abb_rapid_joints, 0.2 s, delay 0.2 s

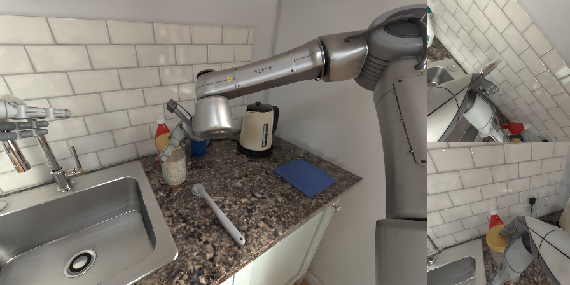R joints -53 143 63 112 -114 42 -48, 623 -175 185, 39 56 -73, 83 -56 1, 73, tips 9 -10 133, 22 113 135, 7 47 80, -11 43 71. L joints 69 50 -20 117 -126 86 -44, 617 64 334, 46 -85 -26, -79 -52 33, 104, tips 9 10 133, 25 -112 135, 7 -113 135, -11 -113 131. Torso joints 655. Camera 129 -46 466, 75 -45 -48, -52 -86 0
T_ROB_R: MoveAbsJ [-52.6,142.9,62.6,111.9,-113.7,41.5,-48.4], vmax, fine, tool0;
T_ROB_R: g_MoveTo 73.3;
T_ROB_R: Set_thumb [8.8,-9.9,133.0];
T_ROB_R: Set_index [21.9,112.5,134.6];
T_ROB_R: Set_middle [6.6,46.6,79.8];
T_ROB_R: Set_ring [-11.1,43.1,70.9];
T_ROB_L: MoveAbsJ [69.2,50.4,-19.7,117.2,-125.7,85.7,-43.8], vmax, fine, tool0;
T_ROB_L: g_MoveTo 103.7;
T_ROB_L: Set_thumb [8.8,9.9,133.1];
T_ROB_L: Set_index [24.9,-112.5,134.8];
T_ROB_L: Set_middle [6.5,-112.5,135.3];
T_ROB_L: Set_ring [-11.4,-113.2,131.3];
Set_torso [654.8];

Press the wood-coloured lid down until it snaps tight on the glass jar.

T_ROB_R: MoveAbsJ [-51.5,141.3,63.8,108.7,-103.6,41.9,-58.3], vmax, fine, tool0;
T_ROB_R: g_MoveTo 72.3;
T_ROB_R: Set_thumb [8.2,-9.9,132.9];
T_ROB_R: Set_index [11.1,110.2,133.9];
T_ROB_R: Set_middle [6.6,46.7,79.9];
T_ROB_R: Set_ring [-11.1,43.1,71.0];
T_ROB_L: MoveAbsJ [69.4,50.5,-19.6,117.5,-125.6,86.0,-43.5], vmax, fine, tool0;
